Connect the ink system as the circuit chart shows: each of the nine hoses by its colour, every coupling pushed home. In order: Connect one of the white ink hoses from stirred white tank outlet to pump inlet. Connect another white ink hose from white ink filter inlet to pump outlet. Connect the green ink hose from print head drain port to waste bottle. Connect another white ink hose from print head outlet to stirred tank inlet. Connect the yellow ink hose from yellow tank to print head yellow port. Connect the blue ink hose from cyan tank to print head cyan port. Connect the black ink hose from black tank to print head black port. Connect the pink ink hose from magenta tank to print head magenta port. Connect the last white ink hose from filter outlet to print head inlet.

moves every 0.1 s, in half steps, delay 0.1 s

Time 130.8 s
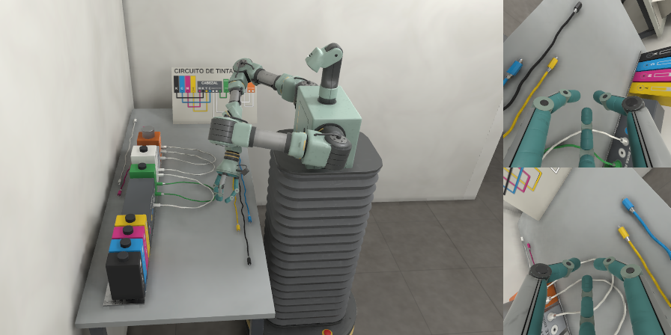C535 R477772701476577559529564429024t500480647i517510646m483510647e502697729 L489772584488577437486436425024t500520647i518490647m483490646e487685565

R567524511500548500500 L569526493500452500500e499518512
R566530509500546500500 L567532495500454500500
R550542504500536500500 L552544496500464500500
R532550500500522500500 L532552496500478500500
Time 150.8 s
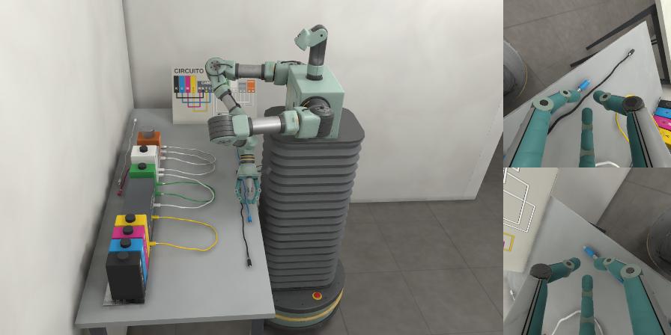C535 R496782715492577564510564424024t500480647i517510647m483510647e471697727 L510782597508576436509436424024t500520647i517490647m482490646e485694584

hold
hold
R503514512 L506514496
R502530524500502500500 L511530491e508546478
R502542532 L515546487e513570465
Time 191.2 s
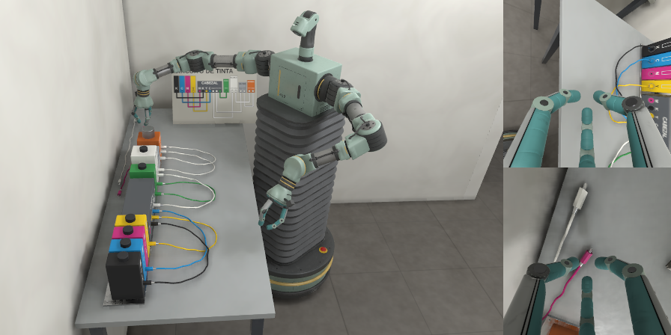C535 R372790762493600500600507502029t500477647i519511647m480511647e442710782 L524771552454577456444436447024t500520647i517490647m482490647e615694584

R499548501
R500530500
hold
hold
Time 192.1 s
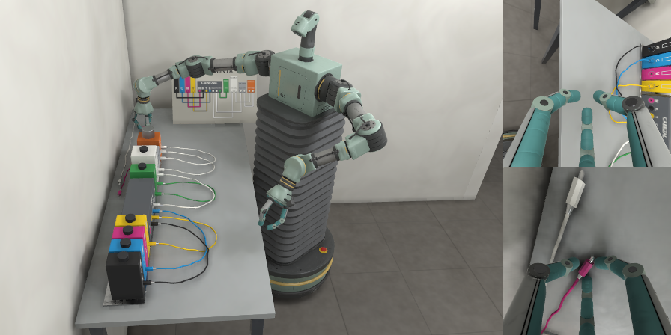C535 R372795762493600499600507502024t500481647i518510647m482510647e441714779 L524771552453577456444436447024t500520647i517490647m482490647e615694584

Rt500505500i495498500m505497500
Rt500505500i495498500m505497500
Rt500501500m502499500
Rt500507497i492495496m508495496
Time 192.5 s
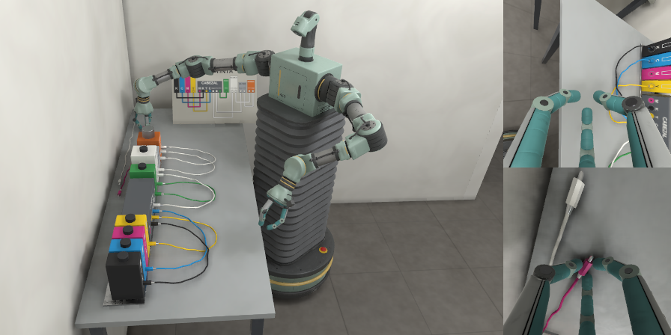C535 R372795762493600500600507502019t500483647i516509647m485509647e441714779 L524771552453577456444436447024t500520647i517490647m482490647e614694584

Rt500519489i477487484m523486484
Rt500530480i466480471m535480470
Rt500532478i470480472m534478468
Ri473480474m528479473
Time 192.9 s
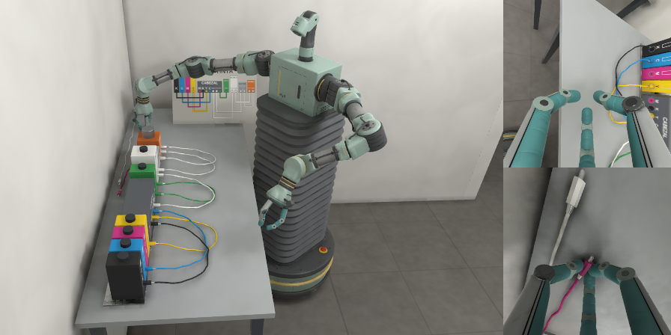C535 R372796762493600499600507502006t500486645i505508642m495508643e441715779 L524771552454577456444436447024t500520647i517490647m482490647e614694584

Rm527479473
hold
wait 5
R510478504500502500500
R517458508499508499500
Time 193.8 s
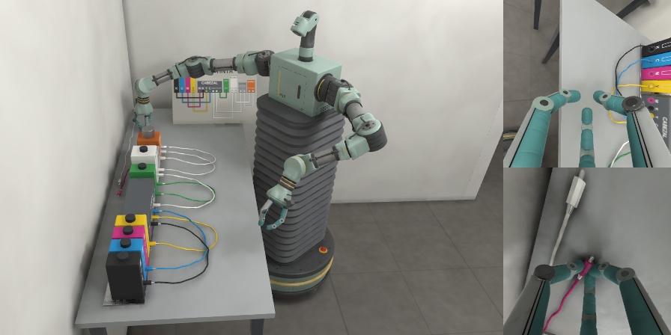C535 R372795762493600500600507502006t500486645i505508642m495508643e442714779 L524771552454577456444436447024t500520647i517490647m482490647e615694584

R531446514499520499500
R543452517499534499500
R553462518499544499500e522462563
R556468518497546497500
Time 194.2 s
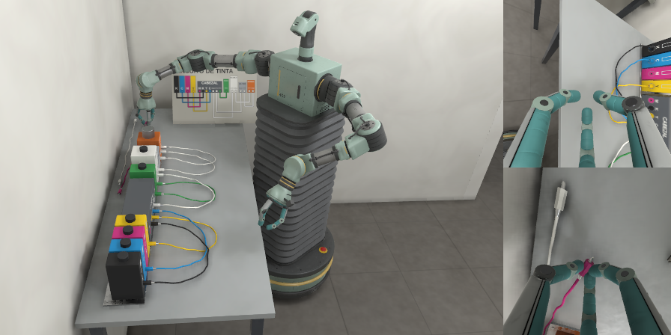C535 R378788765494600500599506485006t500486645i505508642m495508643e445708791 L524771552454577456444436447024t500520647i517490647m482490647e615694584

R557472511497548497500
R558476504497548497500
R562478491498548496500
R567478482498546496500
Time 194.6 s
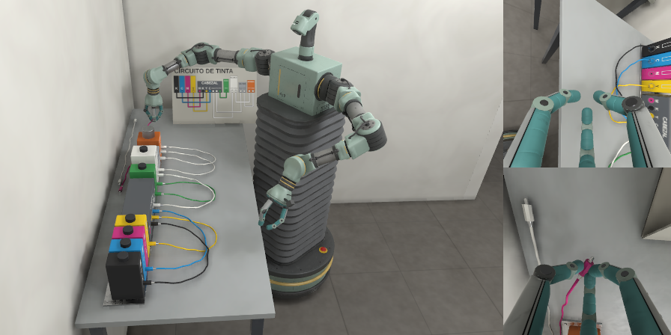C535 R387784766495600500591505458006t500486645i505508642m495508643e449703800 L524771552454577456444436447024t500520647i517490647m482490647e614693584

R572482468500546494500
R574484456500546494500
R576486448500548494500
R578488443501548493500
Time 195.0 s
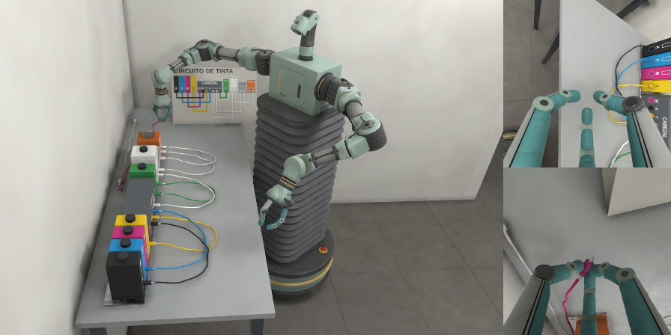C535 R401781758498600501574502432006t500486645i505508642m495508643e451701804 L524771552454577456444436447024t500520647i517490647m482490647e614693584

R579488442501548493500
R579488439501548493500
R579488439500546494500
R580488437500546494500
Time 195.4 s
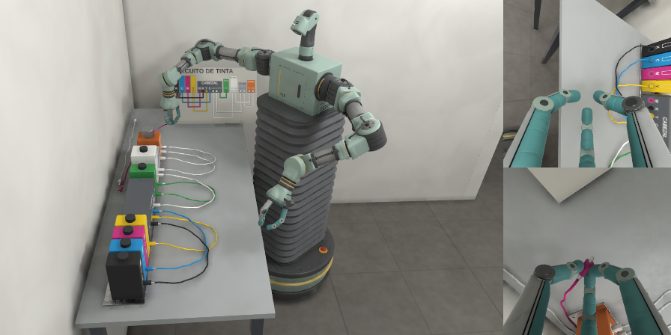C535 R413780749501600502555501416006t500486645i505508642m495508643e451701804 L524771552454577456444436447024t500520647i517490647m482490647e614693584

R580488437501548493500
R579488439501548493500
R571488445501544493500e483496474
R561490453500536494500
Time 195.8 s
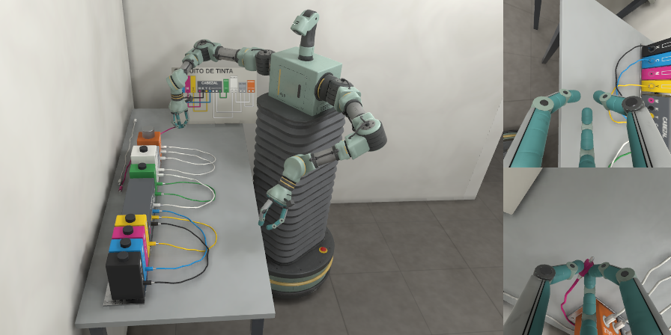C535 R427778737506600501528500404006t500486645i505508642m495508643e449701801 L524771552454577456444436447024t500520647i517490647m482490647e614693584

R541492469500524497500
R523494486
R508496497
hold
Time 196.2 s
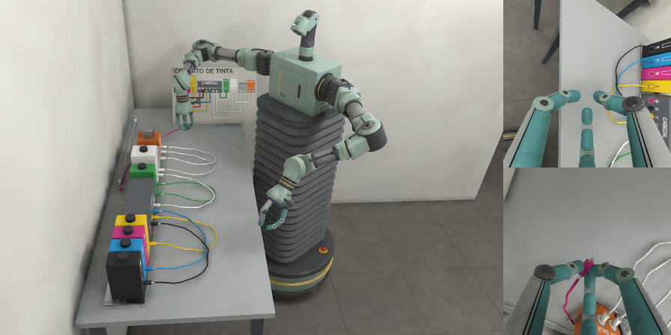C535 R431778735507600501520500402006t500486645i505508642m495508643e448701799 L524771552454577456444436447024t500520647i517490647m482490647e614693584

R501498501499500499500
hold
hold
B500500499
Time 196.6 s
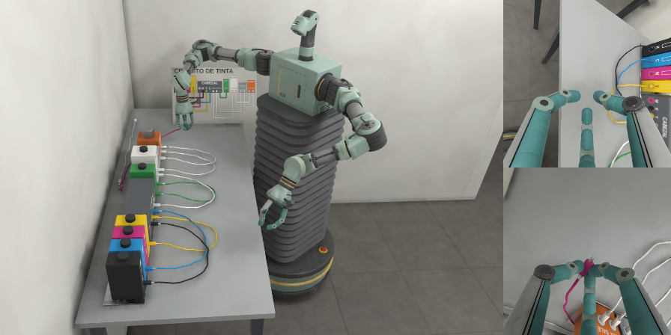C535 R431778735507600500520499402006t500486645i505508642m495508643e448701799 L524771552454577456444436447024t500520647i517490647m482490647e614693584

B501504493
B504511482
B507519468
B511527456
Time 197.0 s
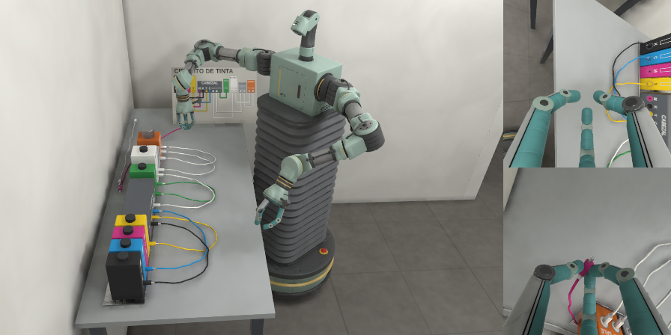C535 R434778739507600500513499401006t500486645i505508642m495508643e454701801 L515771551451577459441436451024t500520647i517490647m482490647e609693578

B514534445
Rm527479472 B516539435
B518543427
B519546422
